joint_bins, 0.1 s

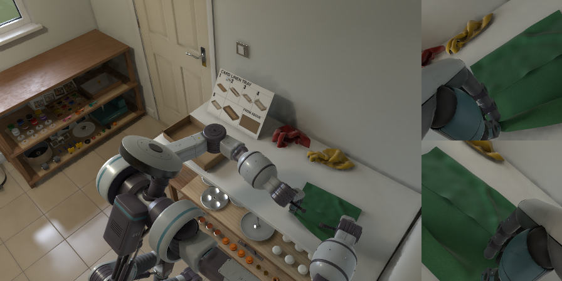R joints 118 91 -88 101 90 -49 -2, 664 -604 844, -2 -1 -100, 98 21 -2, 16, tips 21 40 153, 30 76 154, 6 76 154. L joints 124 -12 -92 87 56 -98 106, 630 -370 859, -3 -1 -100, -99 -16 4, 0, tips 22 -52 151, 30 -69 154, 6 -66 153. Torso joints 306. Base. Camera -260 -816 2293, 47 53 -71, 71 -70 -6

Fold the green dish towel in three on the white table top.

126 129 127 128 128 130 128 62 128 125 128 128 131 128 128 131 128 128 128 128 128 128 128 128 0 128 128 128 128 128 128 128 128 128 128 128 128 128
